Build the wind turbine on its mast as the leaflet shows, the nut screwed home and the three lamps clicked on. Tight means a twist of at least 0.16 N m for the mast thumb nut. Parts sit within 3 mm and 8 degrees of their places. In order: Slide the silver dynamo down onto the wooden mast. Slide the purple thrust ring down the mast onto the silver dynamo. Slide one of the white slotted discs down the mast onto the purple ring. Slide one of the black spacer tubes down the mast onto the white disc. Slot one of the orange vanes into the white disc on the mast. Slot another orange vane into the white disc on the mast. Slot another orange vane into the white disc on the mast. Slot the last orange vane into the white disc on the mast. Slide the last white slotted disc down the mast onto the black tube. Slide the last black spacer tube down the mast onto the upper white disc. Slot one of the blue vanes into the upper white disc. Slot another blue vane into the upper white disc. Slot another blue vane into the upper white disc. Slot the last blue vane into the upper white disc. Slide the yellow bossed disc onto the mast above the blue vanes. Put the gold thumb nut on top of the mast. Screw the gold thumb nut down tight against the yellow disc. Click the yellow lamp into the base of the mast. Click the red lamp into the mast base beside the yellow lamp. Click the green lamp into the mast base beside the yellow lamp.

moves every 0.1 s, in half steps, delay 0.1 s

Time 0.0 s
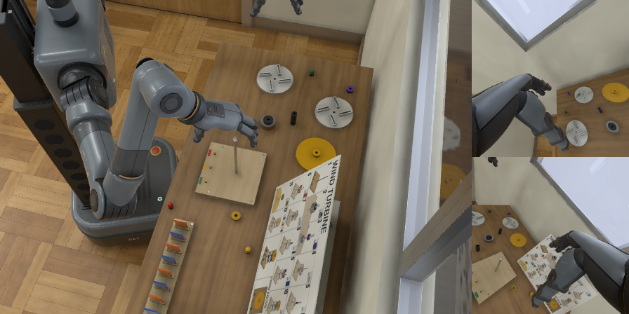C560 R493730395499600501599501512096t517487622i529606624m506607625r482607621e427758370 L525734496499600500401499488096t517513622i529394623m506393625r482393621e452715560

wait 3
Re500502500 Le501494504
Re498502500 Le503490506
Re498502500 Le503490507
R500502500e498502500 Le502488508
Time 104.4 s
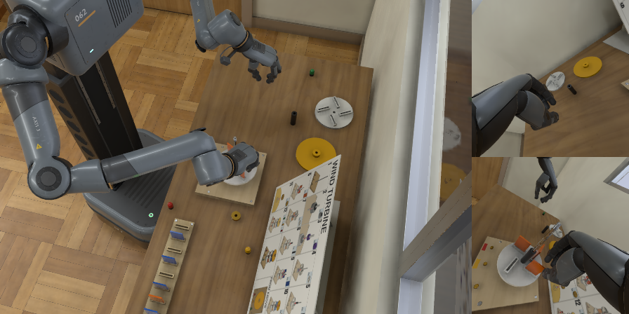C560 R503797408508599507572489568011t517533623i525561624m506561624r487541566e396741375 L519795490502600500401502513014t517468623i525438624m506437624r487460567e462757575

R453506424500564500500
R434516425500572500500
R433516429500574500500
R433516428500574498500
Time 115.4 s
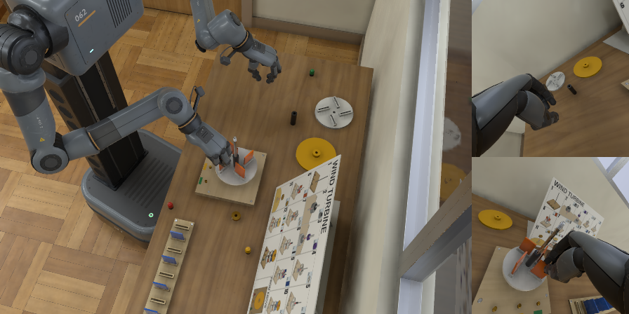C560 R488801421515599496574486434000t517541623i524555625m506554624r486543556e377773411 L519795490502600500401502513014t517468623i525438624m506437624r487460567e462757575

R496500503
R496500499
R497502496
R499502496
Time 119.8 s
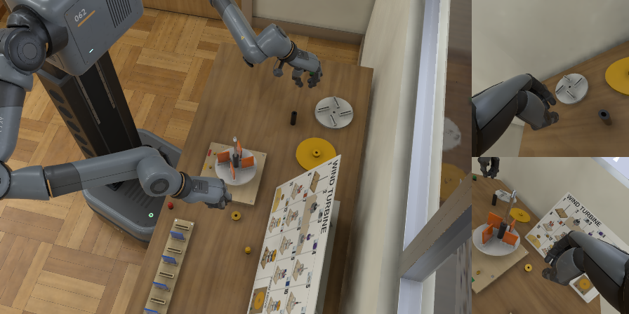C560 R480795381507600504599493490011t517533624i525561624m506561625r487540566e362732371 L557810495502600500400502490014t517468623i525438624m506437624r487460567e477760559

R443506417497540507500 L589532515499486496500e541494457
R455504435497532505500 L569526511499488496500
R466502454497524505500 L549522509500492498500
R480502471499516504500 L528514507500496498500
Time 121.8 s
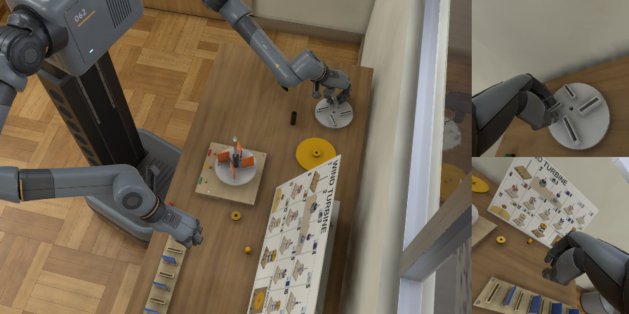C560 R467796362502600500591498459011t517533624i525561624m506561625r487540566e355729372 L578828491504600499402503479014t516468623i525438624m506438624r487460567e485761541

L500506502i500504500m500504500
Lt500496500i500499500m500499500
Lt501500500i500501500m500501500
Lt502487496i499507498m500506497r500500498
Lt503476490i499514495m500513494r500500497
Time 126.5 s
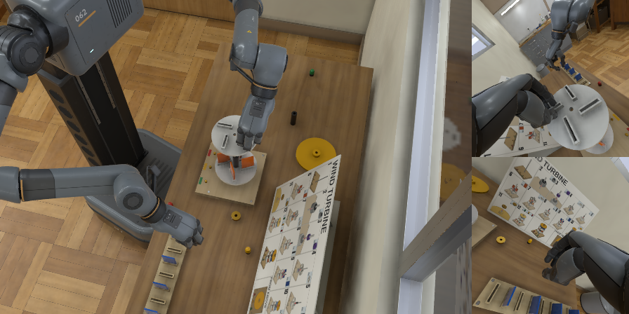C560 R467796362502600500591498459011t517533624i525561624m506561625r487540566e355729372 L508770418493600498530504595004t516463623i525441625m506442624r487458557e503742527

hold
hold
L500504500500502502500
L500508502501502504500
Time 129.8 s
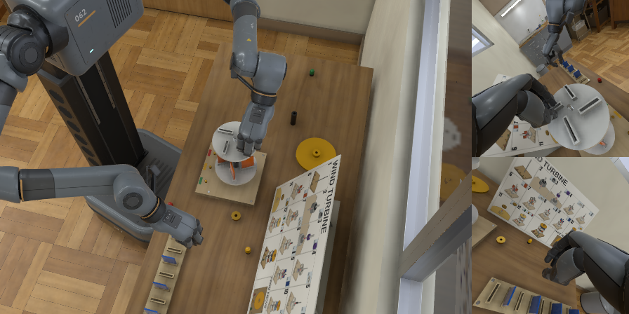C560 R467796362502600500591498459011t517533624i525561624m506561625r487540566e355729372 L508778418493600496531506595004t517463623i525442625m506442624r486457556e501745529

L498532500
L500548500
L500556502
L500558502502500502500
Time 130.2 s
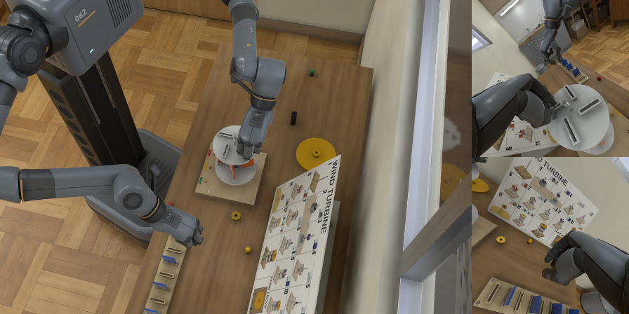C560 R467796362502600500591498459011t517533624i525561624m506561625r487540566e355729372 L508786418493600496531506595004t517463623i525442625m506442624r486457556e499748529

L500554502503500504500
L500540500503500504500
L500526500t503477490i499514494m500511495
L500512500t501492497i500505498m500504498
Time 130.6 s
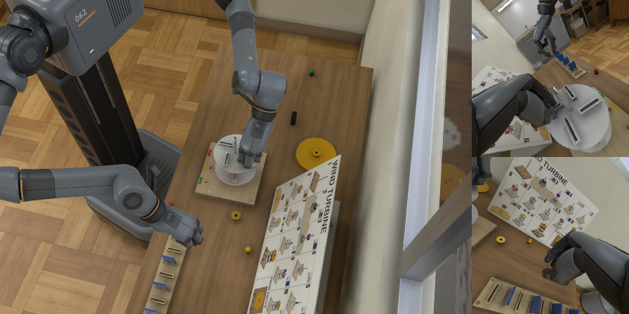C560 R467796362502600500591498459011t517533624i525561624m506561625r487540566e355729372 L508796418491600498531504595005t516463623i525442625m506442624r486457556e497751528

L500504500t500501500i500499500m500499500
Lt500501500i500499500
Lt500501500i500498500m500498500
L500500500t500501500i500498500m500498500
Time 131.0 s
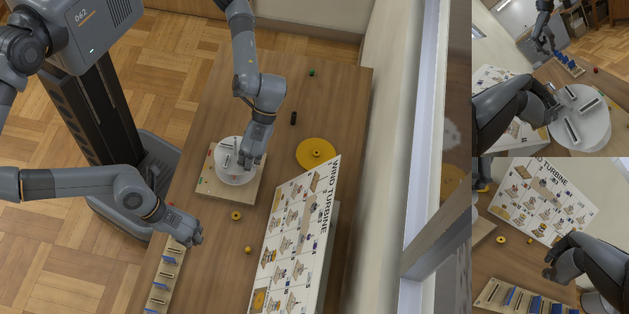C560 R467796362502600500591498459011t517533624i525561624m506561625r487540566e355729372 L508797418491600498531504595009t516466623i525440625m506441625r486457556e497751527

Lt500506500i501495500m500494500r500501502
Lt500507500r500501505
Lt500507500m500497500r500501505
L504494499r500501505
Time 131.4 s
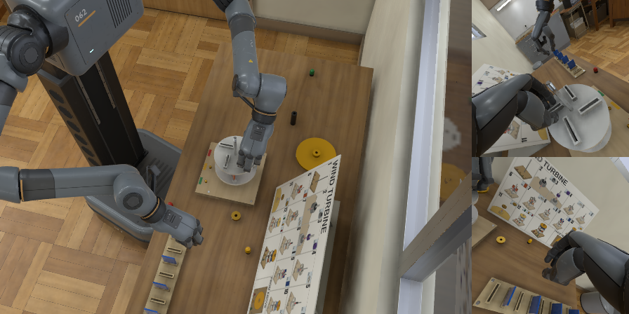C560 R467796362502600500591498459011t517533624i525561624m506561625r487540566e355729372 L508797418491600498531504595019t516471623i525435625m506435625r487458559e497751527

L511478496t501503501r500501505
L528466499t501500501r500501505
L553468508t500498500
L569484527502498500500t500503500i500495500m500495500
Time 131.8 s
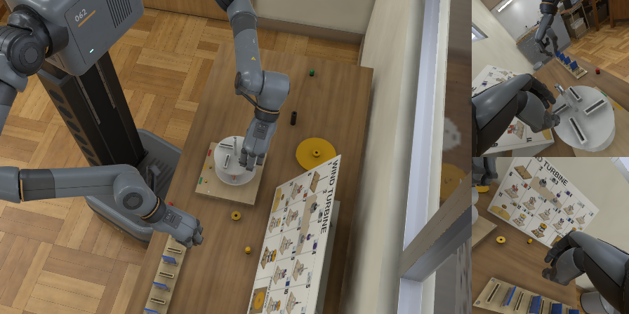C560 R467796362502600500591498459011t517533624i525561624m506561625r487540566e355729372 L512792418491600498531504595023t517474624i525435625m506435625r487459566e499748526

L568512558500496498500
L565534585499496496500
L563542596499496496500m500498500
L563540596499496496500
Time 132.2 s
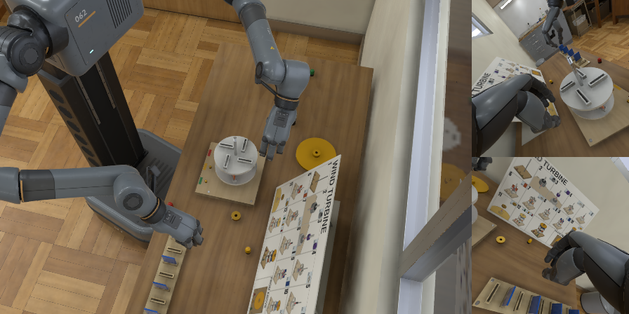C560 R467796362502600500591498459011t517533624i525561624m506561625r487540566e355729372 L527796431493600498529504596030t517477624i526430625m506430625r487459567e499747537

L563542594501496496500
L563542592501496496500
L563542594501496496500
L563544594499494496500
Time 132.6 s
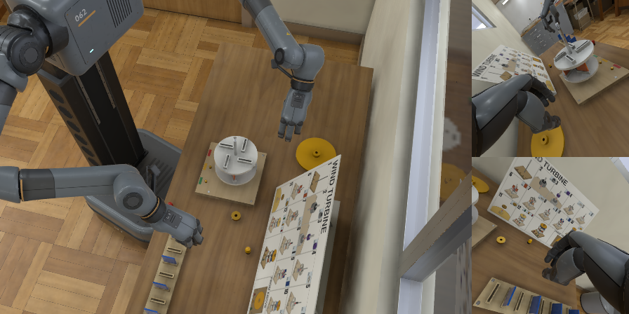C560 R467796362502600500591498459011t517533624i525561624m506561625r487540566e355729372 L541805451497600498526503597031t517477624i526430625m506429625r487459567e497746547

L555540583499496496500
L546532568501496496500
L534520548
L524512530
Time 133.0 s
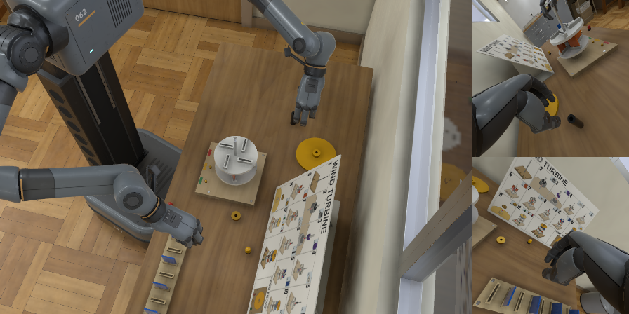C560 R467796362502600500591498459011t517533624i525561624m506561625r487540566e355729372 L552812468499600497523503597031t517477624i526430625m506429625r487459567e496746551

L511504514
hold
hold
L490512500
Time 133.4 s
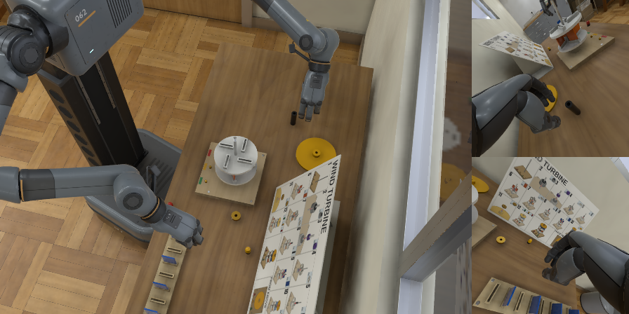C560 R467796362502600500591498459011t517533624i525561624m506561625r487540566e355729372 L554813471499600497523503597031t517477624i526430625m506429625r487459567e496746551

L478524502
L466534505e485508519
L463536507
L471532508
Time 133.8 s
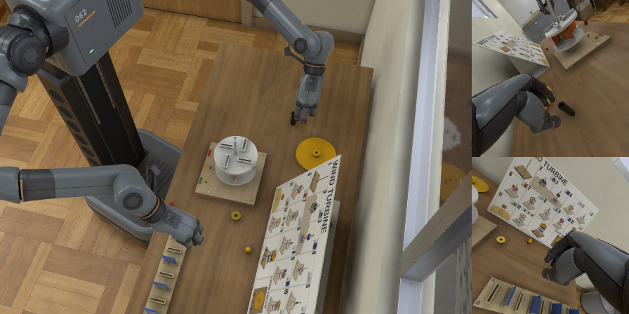C560 R467796362502600500591498459011t517533624i525561624m506561625r487540566e354729372 L549819471500600498523502597031t517477624i526430625m506429625r487459567e493748554

L483526505
hold
L498506500500500498500
hold
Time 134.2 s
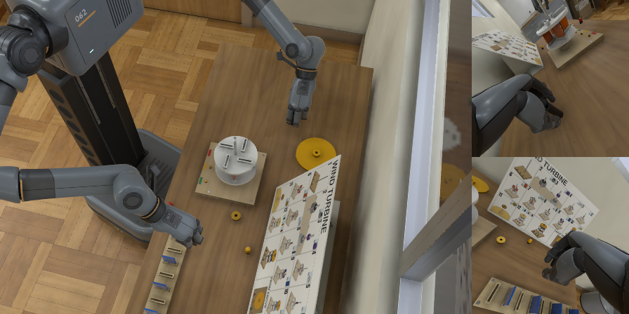C560 R467796362502600500591498459011t517533624i525561624m506561625r487540566e354729372 L546823472500600498522502597031t517477624i526430625m506429625r487459567e492749555

Lt500494500i499506500m500505500
hold
Lt500494500i499506500m500505500
Lt500495500i499506500m500505500
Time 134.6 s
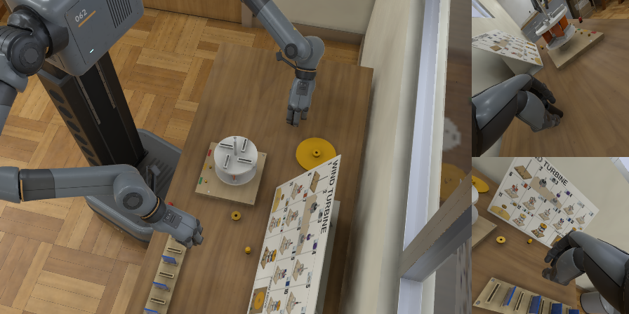C560 R467796362502600500591498459011t517533624i525561624m506561625r487540566e355729372 L546823472500600497523502597021t517472624i525435625m506434625r487459567e492749555

Lt500496500i499506500m500505500
Lt500495500i499506500m500505500
Lt500499500i500503500m500505500
Li500501499m500505500
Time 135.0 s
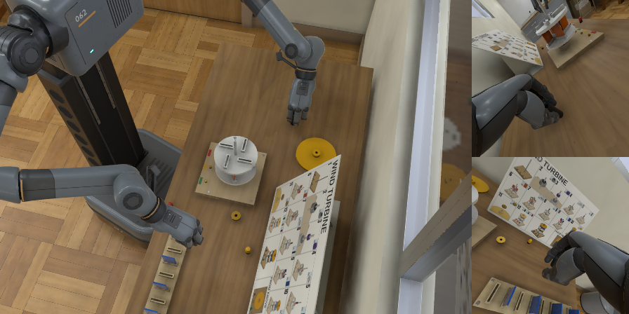C560 R467796362502600500591498459011t517533624i525561624m506561625r487540566e355729372 L546823472500600497523502597012t517468624i525440626m506439625r487459567e492749555

Lt500495498i500505498m500501499
Lt501486496i499508498m500503498r500500498
Lt502482495i499509498m500505497r500500497
Lt502484495m500506497
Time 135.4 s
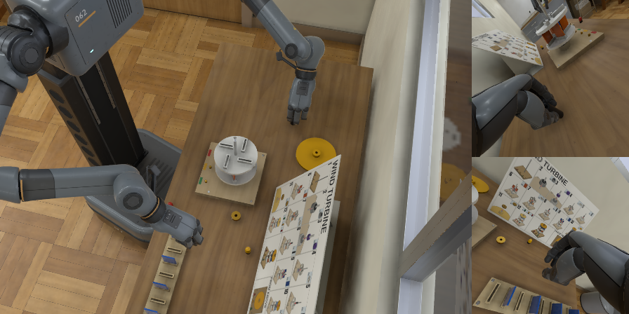C560 R467796362502600500591498459011t517533624i525561624m506561625r487540566e355729372 L546823472500600497523502597009t516467623i524442625m506441625r487459565e492749555

Li499509497r500500497
L500488498t503486496r500500497
L499468496r500500497
L489448486
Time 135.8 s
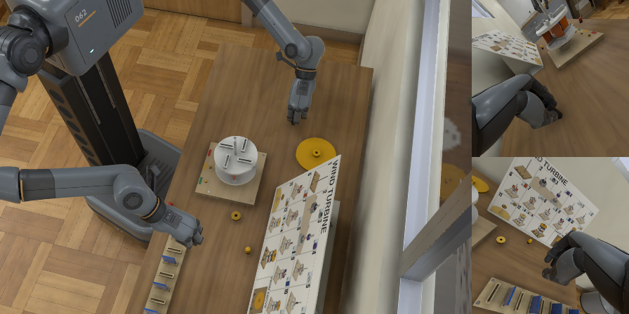C560 R467796362502600500591498459011t517533624i525561624m506561625r487540566e355729372 L546822472500600497523502597009t516466623i524442625m506441624r487459562e492748556

L472436471r500500497
L454428454498502502500
L444424442498504502500
L439422437498504500500t503485495m500507497r500499498
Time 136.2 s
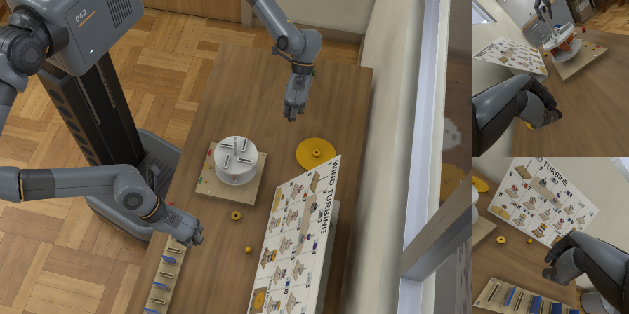C560 R467796362502600500591498459011t517533624i525561624m506561625r487540566e355729372 L539807465500600497523503597009t516466624i524442625m506441624r487459558e493745559

L436424435498504500500t503483494i499510496
L434424435498504502500t503482494i499511496m500508497r500499499
L434422433498504502500t503481493i499512495m500508496r500498499
L434420431t502487496i499509497m500506498
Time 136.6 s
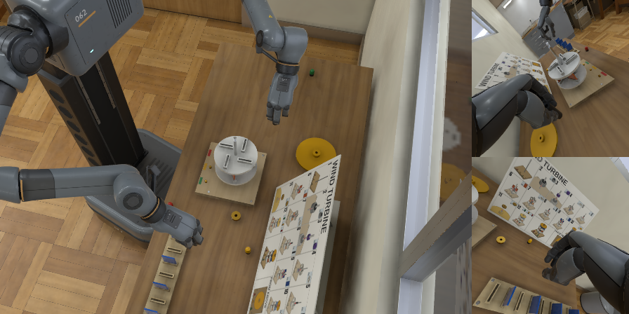C560 R467796362502600500591498459011t517533624i525561624m506561625r487540566e355729372 L525791451499600496526504596007t517466623i524442625m506441624r487458557e496744555

L434422433498504500500
L434420431i499508497
L436422433498504502500
L439426437498504502500m500506497
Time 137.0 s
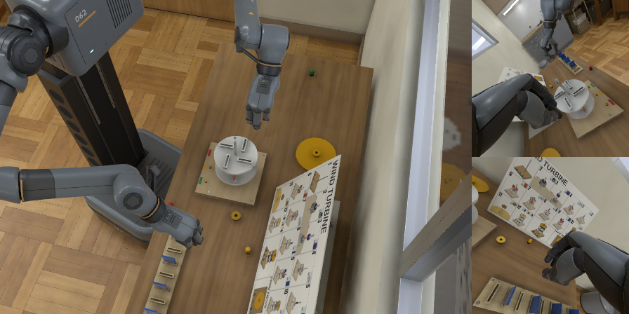C560 R467796362502600500591498459011t517533624i525561624m506561625r487540566e355729372 L511774436499600495528505596008t516466623i524442625m506441624r486457556e500743545

L446436443t503487496
L459462457498502500500
L477498474498502500500
L490516490
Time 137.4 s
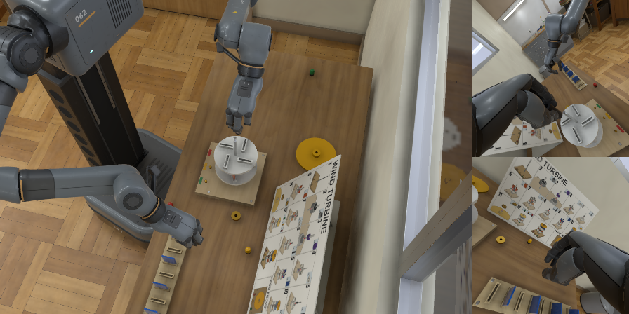C560 R467796362502600500591498459011t517533624i525561624m506561625r487540566e355729372 L500763425498600494530506595008t517466623i524442625m506441624r486457556e503743536

L498510498
hold
hold
hold
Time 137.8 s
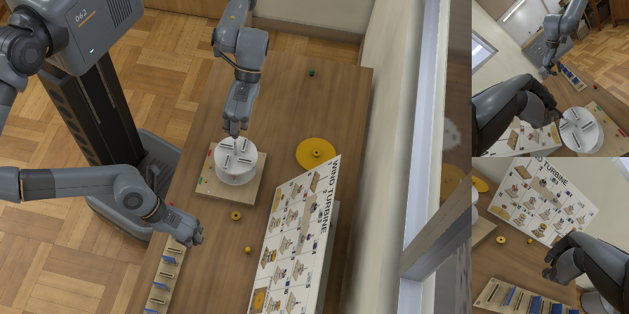C560 R467796362502600500591498459011t517533624i525561624m506561625r487540566e355729372 L500765424498600494530506595008t517466623i524442625m506441624r486457556e502743536

L500506502501500504500
L503512504503500506500
L500514502
L498512500
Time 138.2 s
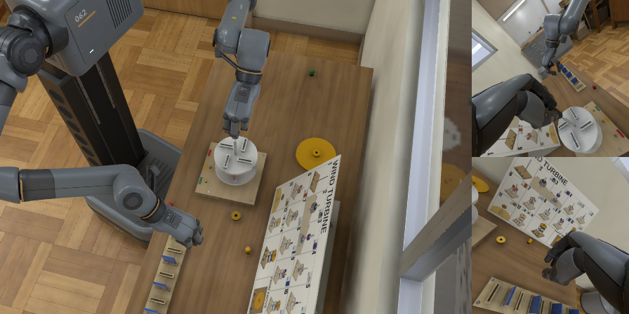C560 R467796362502600500591498459011t517533624i525561624m506561625r487540566e355729372 L500767425496600495530506595008t517466623i524442625m506441624r486457556e502744536

L500508500
hold
L500500502
L499500504t501487496
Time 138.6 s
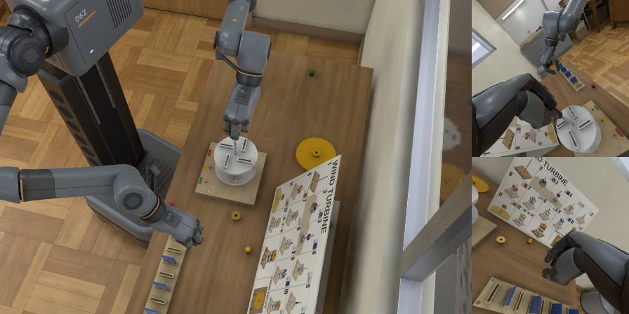C560 R467796362502600500591498459011t517533624i525561624m506561625r487540566e355729372 L500768425496600495530506595008t517466623i524442625m506441624r486457556e502744536

L498502502
hold
L498502498
L499500496
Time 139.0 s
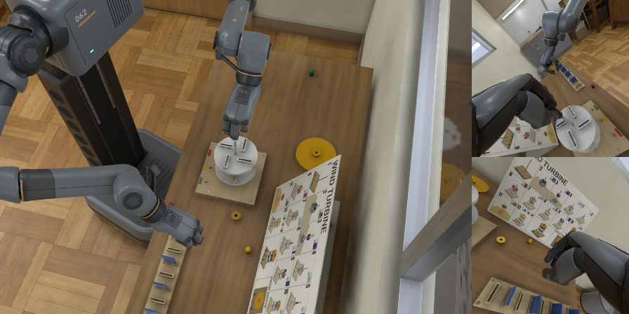C560 R467796362502600500591498459011t517533624i525561624m506561625r487540566e355729372 L500768425496600495530506595008t517466623i524442625m506441624r486457556e502744536

L504500497
L504502499
L502504502
L498508502
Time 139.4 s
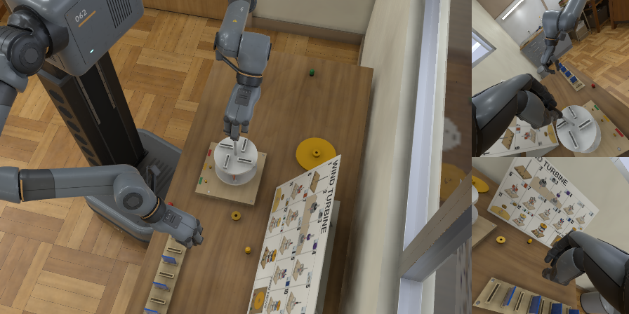C560 R467796362502600500591498459011t517533624i525561624m506561625r487540566e355729372 L500769425496600496530506595008t517466623i524442625m506441624r486457556e502744536

L498506502
hold
hold
L500516500
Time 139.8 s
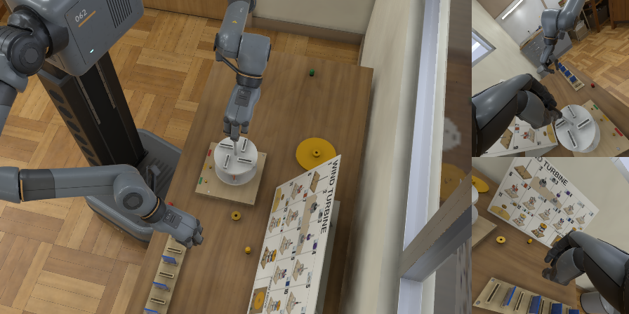C560 R467796362502600500591498459011t517533624i525561624m506561625r487540566e355729372 L500770425496600496530506595008t517466623i524442625m506441624r486457556e501745536

L500536502
L500552502
L498558500
L498562500t502486496i499509497
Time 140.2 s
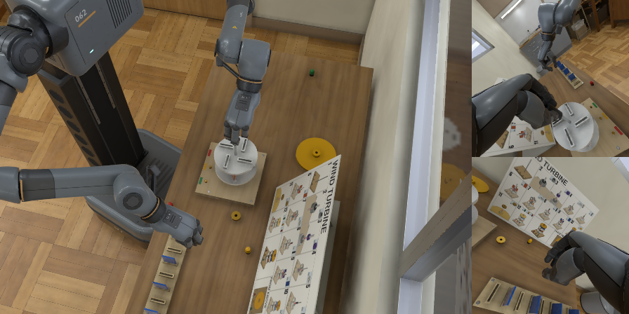C560 R467796362502600500591498459011t517533624i525561624m506561625r487540566e354729372 L500778425496600496530506595008t516466623i524442625m506441624r486457556e499748537

L500560500t502484495i499510496m500507497
L500548502t502487496i499509497m500506498
L500530500t502489497i499507498m500505498
L500516500t501496499i500502499m500502499
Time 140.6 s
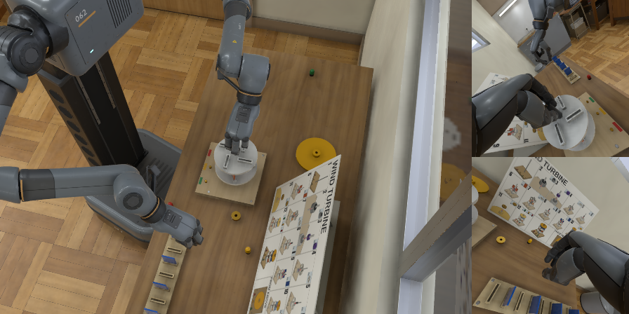C560 R467796362502600500591498459011t517533624i525561624m506561625r487540566e355729372 L500789425496600496530506595008t516466623i524442625m506441624r486457556e496751538

L500506500t500501500i500499500m500499500
Lt500501500i500499500
Lt500502500i500498500m500498500
Lt500502500i500498500m500498500
